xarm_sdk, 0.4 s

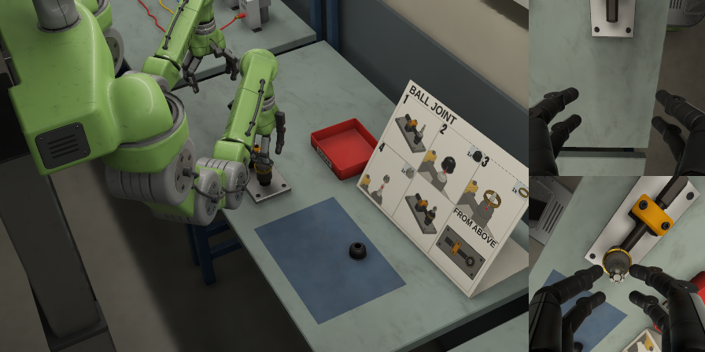R 434 193 115, 0 0 -100, 77 64 0, 29, tips 19 -23 146, 18 22 146, -18 23 147, -18 -22 147. L 413 471 180, 0 -1 -100, -100 0 0, 90, tips 18 53 146, 18 -53 146, -18 -53 146, -18 53 146. Base. Camera -70 -1061 1260, 27 69 -67, 90 -43 -8
right.set_servo_cartesian([434.5, 192.7, 115.5, -179.9, 0.1, 129.6])
right.set_gripper_position(195)
right.move_thumb(18.7, -22.8, 146.4)
right.move_index(18.4, 22.2, 146.2)
right.move_middle(-18.4, 22.7, 146.6)
right.move_ring(-18.4, -22.4, 146.5)
left.set_servo_cartesian([412.5, 471.4, 180.3, 179.9, -0.3, -90.1])
left.set_gripper_position(603)
left.move_thumb(18.4, 52.6, 146.3)
left.move_index(18.4, -52.9, 146.3)
left.move_middle(-18.4, -52.9, 146.3)
left.move_ring(-18.4, 52.9, 146.3)
base.move(0.0, 0.0, 0.0)

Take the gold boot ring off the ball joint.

right.set_servo_cartesian([434.6, 192.7, 115.3, -179.8, 0.1, 128.6])
right.set_gripper_position(177)
right.move_thumb(18.7, -20.3, 145.9)
right.move_index(18.4, 19.3, 145.7)
right.move_middle(-18.4, 19.2, 145.7)
right.move_ring(-18.4, -18.9, 145.5)
left.set_servo_cartesian([412.5, 471.2, 180.4, 179.9, -0.3, -90.1])
left.set_gripper_position(605)
left.move_index(18.4, -53.2, 146.3)
left.move_middle(-18.4, -53.2, 146.3)
left.move_ring(-18.4, 53.2, 146.3)
base.move(0.1, 0.0, 0.0)
